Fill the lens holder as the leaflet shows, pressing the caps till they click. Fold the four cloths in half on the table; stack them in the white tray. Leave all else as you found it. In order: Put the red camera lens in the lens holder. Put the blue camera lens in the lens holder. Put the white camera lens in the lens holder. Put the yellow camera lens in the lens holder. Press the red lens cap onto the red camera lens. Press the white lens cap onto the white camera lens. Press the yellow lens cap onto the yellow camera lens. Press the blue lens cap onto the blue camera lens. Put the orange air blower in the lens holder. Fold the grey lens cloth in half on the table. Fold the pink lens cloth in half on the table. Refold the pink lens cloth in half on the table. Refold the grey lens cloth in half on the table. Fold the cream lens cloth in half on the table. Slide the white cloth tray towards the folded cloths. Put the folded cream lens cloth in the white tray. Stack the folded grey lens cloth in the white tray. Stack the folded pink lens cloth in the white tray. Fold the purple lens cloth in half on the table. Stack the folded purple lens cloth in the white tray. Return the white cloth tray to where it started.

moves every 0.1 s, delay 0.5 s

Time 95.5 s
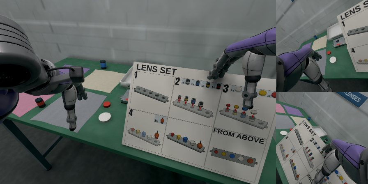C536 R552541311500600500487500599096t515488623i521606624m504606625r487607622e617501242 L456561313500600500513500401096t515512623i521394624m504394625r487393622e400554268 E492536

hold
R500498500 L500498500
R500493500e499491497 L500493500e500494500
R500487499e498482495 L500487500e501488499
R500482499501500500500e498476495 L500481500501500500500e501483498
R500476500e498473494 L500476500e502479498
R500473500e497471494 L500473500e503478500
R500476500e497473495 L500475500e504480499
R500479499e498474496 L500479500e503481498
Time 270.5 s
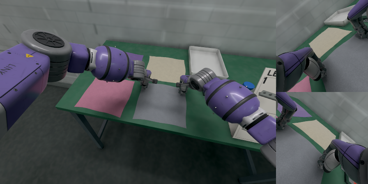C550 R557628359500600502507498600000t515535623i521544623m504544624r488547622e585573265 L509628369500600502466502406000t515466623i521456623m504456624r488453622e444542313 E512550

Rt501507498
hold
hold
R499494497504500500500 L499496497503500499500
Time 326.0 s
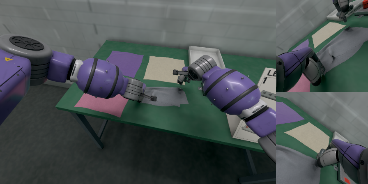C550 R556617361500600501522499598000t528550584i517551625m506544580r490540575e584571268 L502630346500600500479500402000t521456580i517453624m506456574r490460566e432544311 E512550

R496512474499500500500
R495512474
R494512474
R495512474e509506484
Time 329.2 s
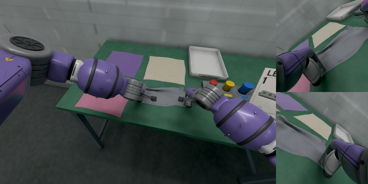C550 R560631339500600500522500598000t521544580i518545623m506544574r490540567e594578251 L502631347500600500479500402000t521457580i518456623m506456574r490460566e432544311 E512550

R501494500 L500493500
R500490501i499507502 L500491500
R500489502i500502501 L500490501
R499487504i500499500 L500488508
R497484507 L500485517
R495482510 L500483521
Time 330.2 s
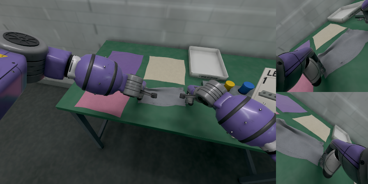C550 R560625340500600500522500598000t521544580i517549625m506544574r490540567e595576252 L502625349500600500479500402000t521457580i518456623m506456574r490460566e431540311 E512550

hold
L500500500
hold
hold
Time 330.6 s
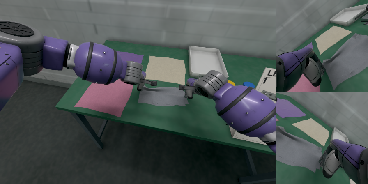C550 R558619343500600500522500598000t521544580i517547624m506544574r490540567e594573256 L502619355500600500479500402000t521457580i518456623m506456574r490460566e432536312 E512550

Lt500499502i499495502m500500501
Lt499500515i498481505m500499512
Lt497516537i500461506m499489533
Lt495544541i502454502m499459547
Lt495554527i504458497m500445539
Lt497540508i506473495m502450518
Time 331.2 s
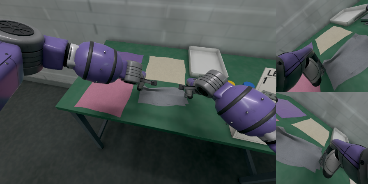C550 R558619343500600500522500598000t521544580i517547624m506544574r490540567e594574256 L502619355500600500479500402000t521457580i518456623m506456574r490460566e432536312 E512550

Lt499518498m502472502
Lt500506498m501488498
Lm500496499
Li501496499m500498500
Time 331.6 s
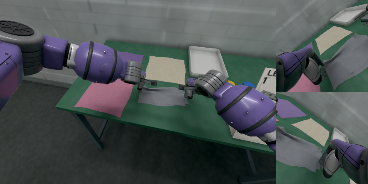C550 R558619343500600500522500598000t521544580i517547624m506544574r490540567e594574256 L502619355500600500479500402042t517481622i518414629m505435617r490460566e432536312 E512550

Rt500501505i499507502m500500502 Lt500501500
Rt499495525i499524505m499503518
Rt496473542i501540504m498516539
Rt495449537i505549499m499548547
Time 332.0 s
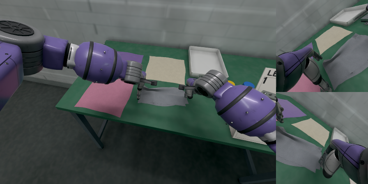C550 R558619343500600500522500598000t521544580i517547624m506544574r490540567e594574256 L502619355500600500479500402096t515511623i523398626m507395625r490460566e432536312 E512550

Rt496452519i506532497m501559532
Rt498467502i506521496m502544513
Rt499486497m502523500
Rt499494499
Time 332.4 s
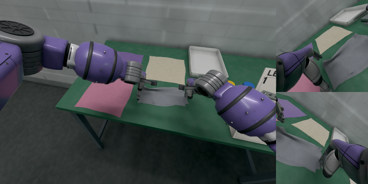C550 R558619343500600500522500598000t520543595i516561628m506544585r490540567e594574256 L502619355500600500479500402096t515512623i524395624m506393625r490460566e432536312 E512550

hold
Rm500501500
B500502500
B500506500
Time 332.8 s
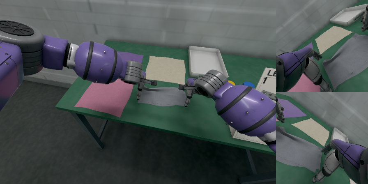C550 R558619343500600500522500598095t516492624i523602626m506601626r490540567e594574256 L502619355500600500479500402096t515512623i524394624m506393625r490460566e432536312 E512550

B500511500
B500516500
B500520500
B500524500
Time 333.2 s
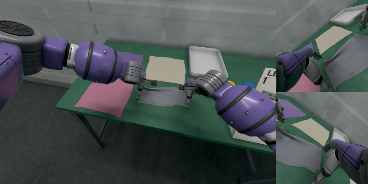C550 R558619343500600500522500598096t515488623i524606624m507607625r490540567e594574256 L502619355500600500479500402096t515512623i524394624m506393625r490460566e432536312 E512550

B500527499
B500530499
B500532500
B499535500
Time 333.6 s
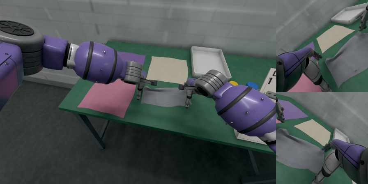C550 R558619343500600500522500598096t515488623i524606624m507607625r490540567e594574256 L502619355500600500479500402096t515512623i524394624m506393625r490460566e432536312 E512550

B499537500
B500537499
B500538499
B500538500
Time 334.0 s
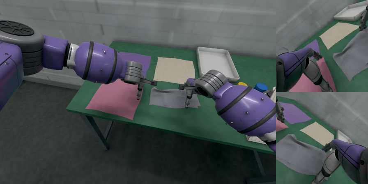C550 R558619343500600500522500598096t515488623i524606624m507607625r490540567e594574256 L502619355500600500479500402096t515512623i524394624m506393625r490460566e432536312 E512550

B500537500
B500536500
B499535499
B499533500
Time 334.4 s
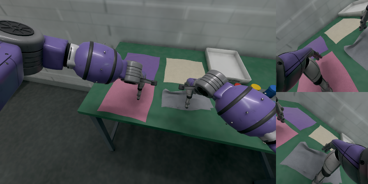C550 R558619343500600500522500598096t515488623i524606624m507607625r490540567e596573255 L502619355500600500479500402096t515512623i524394624m506393625r490460566e434536311 E512550

B500530500
B500526500
B500523499
B500519499
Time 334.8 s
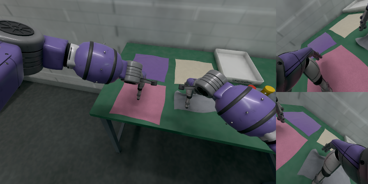C550 R558619343500600500522500598096t515488623i524606624m507607625r490540567e594574256 L502619355500600500479500402096t515512623i524394624m506393625r490460566e432536312 E512550

B500515500
B500511500
B500506500
hold
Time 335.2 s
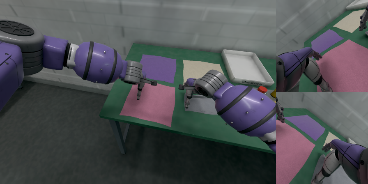C550 R558619343500600500522500598096t515488623i524606624m507607625r490540567e594573256 L502619355500600500479500402096t515512623i524394624m506393625r490460566e432536312 E512550

hold
hold
hold
hold
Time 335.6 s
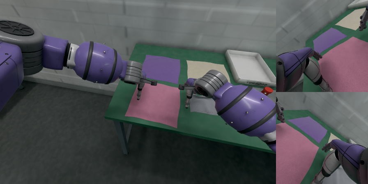C550 R558619343500600500522500598096t515488623i524606624m507607625r490540567e594574256 L502619355500600500479500402096t515512623i524394624m506393625r490460566e432536312 E512550

hold
hold
hold
hold
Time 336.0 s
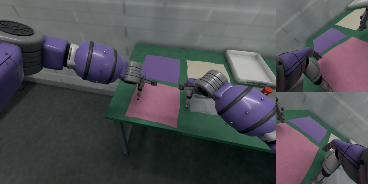C550 R558619343500600500522500598096t515488623i524606624m507607625r490540567e594574256 L502619355500600500479500402096t515512623i524394624m506393625r490460566e432536312 E512550

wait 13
R492505498500501500500t500505501i500497501m500499500 L497505498500501500500t500495501i500503501m500502500
R485510495t500511501i500490501m500493500 L494510496500502500500t500489501i500509501m500507500
R480513494501501500500t500516501i500485501m500488500 L492513495500502500500t500484501i500514501m500512500
R481512494501502500500t500513500i500487500m500488500 L492512495501502500500t500486500i500512500m500512500
R481513493t500511500i500489500m500488500 L492513494501502500500t500489500i500510499m500512500
R483512494501502500500i500495500m500489500 L493512495i500504500m500511500
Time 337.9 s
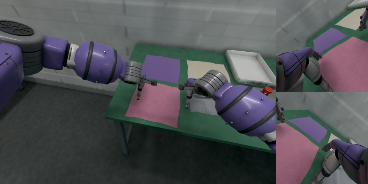C550 R558619343500600500522500598096t515488623i524606624m507607625r490540567e593574256 L502619355500600500479500402096t515512623i524394624m506393625r490460566e432537312 E512550

R490511496i500496500m500495500 L496511498500501500500i500505500m500505500
R497510499500500500500i500498500m500495500 L498510499t500498500i500501500m500501500
R500510500t500506500i500497500m500499500r500501499 L499509499t500494500i500503500m500501500r500500499
R500509499t500501500i500499500m500498500 L500509499t499500500m500502500r500501500
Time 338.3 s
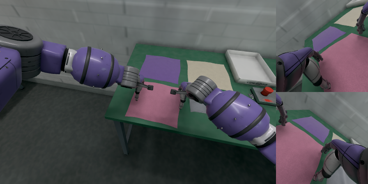C550 R550625341500600501524499597073t515504624i524590625m507594625r490540567e589579256 L499625353500600501476501403073t515495624i524409626m506406625r490460566e429540311 E512550

R500505499t500499500 Lt500495500i500503500m500504500r500500499
Lt500502500i500501500m500502500r500500501
Rm500499500
Lt501503500i500499500
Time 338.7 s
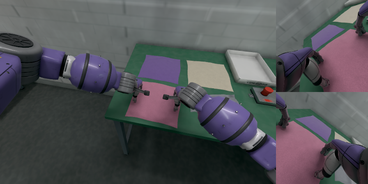C550 R546629340500600501525499597061t515509624i524585625m506586625r490540567e587581255 L497629352500600501475501403062t515491624i523414625m506413625r490460566e428543310 E512550

Rt501498500 L499504500t501503500
hold
Rt501502500i500497500m500497500 Lt501498500i500503500m500502500r500500499
Rt500505500i500495500m500492500 Lt501495500i500505500m500505500
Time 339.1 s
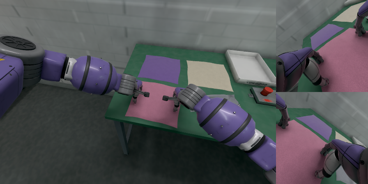C550 R546630340500600501525499597059t515510624i524584625m506585625r490541566e587581255 L497630352500600501475501403058t514489624i523416625m506416625r490460567e428543310 E512550

Ri500495500m500490500
Rt500505500i500495500m500495500 Lt500495500i500505500
Rt501505500i500495500m500495500 Li500505500m500505500
Rm500495500 Lt500495500i500505500m500505500
Rt501508500i500497500m500496499 L499503500500500500500t501500500i500505500m500505500
Rt502527496i499489498m499487497r500500498 Lt501492500i500504500
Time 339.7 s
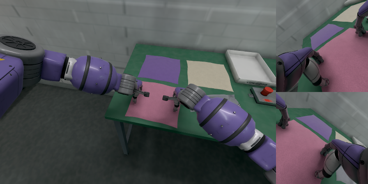C550 R546630340500600501525499597056t514511624i524581625m507582625r490541566e587581255 L497630352500600501475501403056t515489624i524418625m506418625r490460566e428543310 E512550

Rt504544488i498481495m499479493r500500497 Lt502473496i499512498m499511497r500500498
R502504501t505548483i498479494m499479493 Lt504457488i498520495m499518494r500500497
Rt504534485i498482494m499483494r500500497 Lt505452483i498523494m499520493
Rt502516493i499485496m500488497r500500497 L500502502t504466484i498519494m500517494r500500497
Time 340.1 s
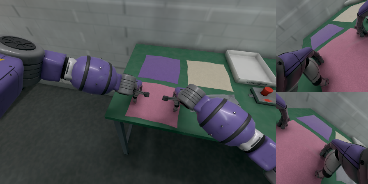C550 R546630340500600502525499597051t514511624i524575625m507579626r490541566e587581255 L497630352500600501475501403052t514489624i524421625m507422625r490460566e428543310 E512550

Lt502485494i499513497m500513497r500500497
Rt502512495m500490498r500500497 Lt501488495i499514496m500508499
Rt501508497i498488497m499492498 Lt501492497i499512497m500504501r500500497
Rt500503500i498491498m500494499r500501497 Lt500495499i499510498m500501502
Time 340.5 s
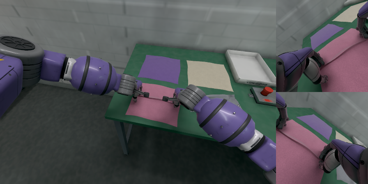C550 R546631339500600501525499597000t517548615i522559622m506558619r490541563e587581255 L497631352500600501475501403007t517459619i522437622m506436621r490460564e428544310 E512550

Rt499497502i499494499m500498500r500501497 Lt499501502i500506500m500498503r500499497
Rt499495503i500496500m501500501 L500502500t498505503i500504500m500497503
Rt499493504i500498501m500503503r500501499 Lt498520507i501492502m501487505r500500507
Rt499492504i500500501 Lt498521506i501488502m501485505r500501509
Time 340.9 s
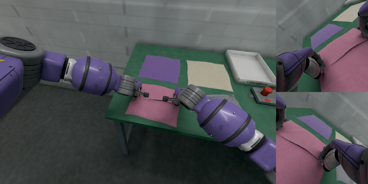C550 R546631340500600502525498597000t517548618i523557623m506555622r490541559e587581255 L497631352500600501475501403000t518449617i522444622m506450619r490460560e428544310 E512550

Rr500501501 Li501486502m501486504
Rr500500503 Lt499510502i501487502m500491502
Rt500498501r500499504 Lt499509501i501489501m500493501
Rt499497501m500501501r500499504 Lt499509501m500494501
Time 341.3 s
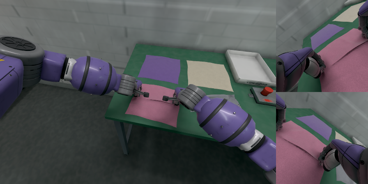C550 R546630340500600502525498597000t516545620i523554624m506553622r490542556e587581255 L497631352500600501475501403000t517451619i523444624m506449621r490459557e428544310 E512550

Rr500499503
Rt499496501r500499503 Lt500508502i501496501
hold
Li501498501
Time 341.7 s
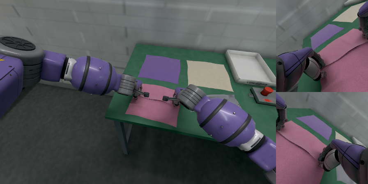C550 R546630340500600502525498597000t516539623i523553624m506554624r490542558e587581255 L497630352500600501475501403017t515467623i523435625m506436625r490460566e428544310 E512550

Rr500500501 Li500500501m500499501
Ri501502501r500500501 Lt499507501i500501500m500500501
Li500502500
R501502499r500500501 Lm500501500
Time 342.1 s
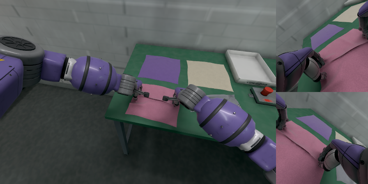C550 R546630340500600502525498597000t516539623i523553624m506554624r490541562e587581255 L497630352500600501475502403024t515471624i524430625m506433625r490460566e428544310 E512550

R501499499 Li500503500
R500497499 Li499503500
R500494500 Lm500501500
R500494501t500497500i500506500m500505500r500500502 Li499504499
Rt500492500i500511500m500510500
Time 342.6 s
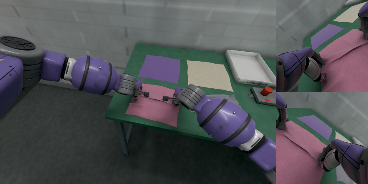C550 R546630340500600502525498597000t516538623i523553625m506555624r490541564e587581255 L497630353500600502475502403025t515472624i524431626m506433626r490460566e428543310 E512550

R500500500 Li500504499m500501500
Rt500495501
Lt500505501i500499500
Rt500498500i500502500m500502500 Li500499500
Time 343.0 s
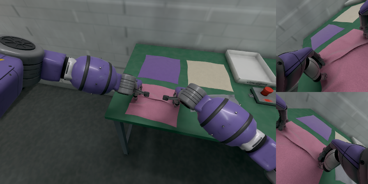C550 R546629339500600501525499597005t515535624i524556625m506556625r490541564e587581255 L497630353500600502475502403025t515473624i524432626m506434626r490460566e428543310 E512550

R499500499t500493500i500507500m500508500 Lt500504501m500502499
Rt500489500i500511500m500511500
R499500499
R499500499
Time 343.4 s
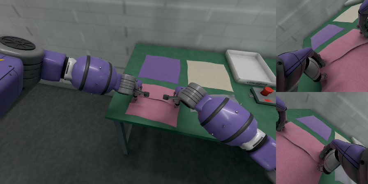C550 R546628339500600501525499597022t515528625i524566625m506565625r490541566e587581255 L497630353500600501475501403023t515473624i524435625m506434626r490460566e428543310 E512550

R499500499 Lm500499500
R499500499
R500503499 Lt499505502
R500505500
R500506500
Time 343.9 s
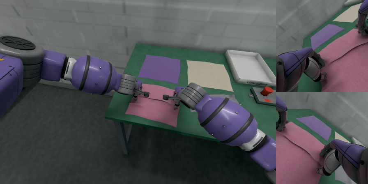C550 R546628339500600501525499597042t515518624i524576625m506576625r490541566e587581255 L497630353500600501475501403021t515472624i524435625m506435625r490460566e428543310 E512550

R500506500
hold
R500503500 Lt500506500
hold
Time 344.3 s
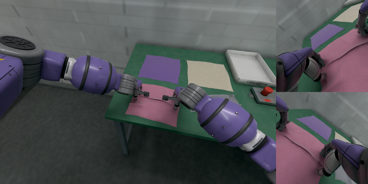C550 R546629338500600501525499597044t515517624i524577625m506576625r490541566e587581255 L497630353500600501475501403022t515472625i524435625m506434625r490460566e428543310 E512550

hold
hold
hold
R500503499t501506500i500495500m500496500
